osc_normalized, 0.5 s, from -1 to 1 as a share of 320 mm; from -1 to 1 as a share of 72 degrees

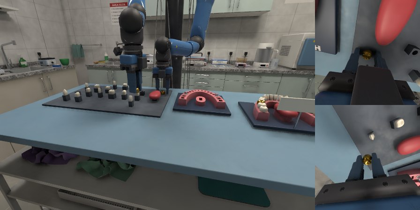R 660 -38 997, 0 0 -100, -97 25 0, 24. L 437 24 925, 0 1 -100, 8 -100 -1, 41. Base. Camera 1162 164 1151, -90 -21 -38, -23 97 0

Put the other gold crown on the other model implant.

[0.000, 0.000, 0.000, 0.000, 0.000, 0.000, 0.99, 0.000, 0.001, -0.001, 0.000, 0.000, 0.000, 0.99, 0.000, 0.000, 0.000]
